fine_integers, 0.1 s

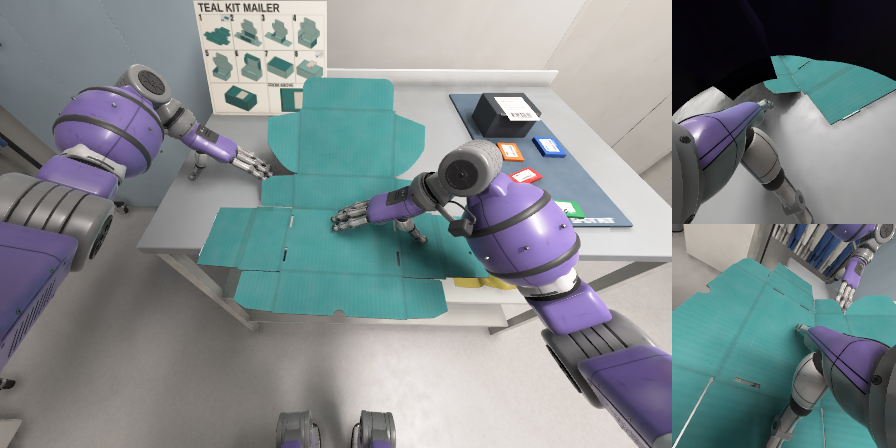R 446 -100 815, -2 -8 -100, 26 96 -9, 96, tips 6 -31 112, 27 147 93, 3 157 97, -18 146 97. L 606 267 827, -1 11 -99, -2 99 11, 96, tips 17 31 114, 27 -143 97, 5 -153 102, -18 -145 97. Base. Head 0 54. Camera 173 0 1251, 58 0 -81, 0 -100 0
44596,-10017,81538,-4195,-31055,1352,9600,625,-3060,11207,2738,14670,9307,262,15701,9737,-1771,14591,9653,60600,26681,82686,305,-31315,-1651,9600,1694,3130,11362,2669,-14303,9706,455,-15343,10193,-1757,-14502,9731,0,0,0,7,9507

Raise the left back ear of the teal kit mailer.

44647,-10191,80815,-4209,-30888,1763,9600,387,-2832,11325,2761,14766,9148,-72,14704,10814,-1774,14555,9697,59939,26347,82596,307,-31304,-1719,9600,1699,3126,11365,2720,-14283,9731,456,-15274,10277,-1733,-14421,9814,-12,-12,0,29,9501
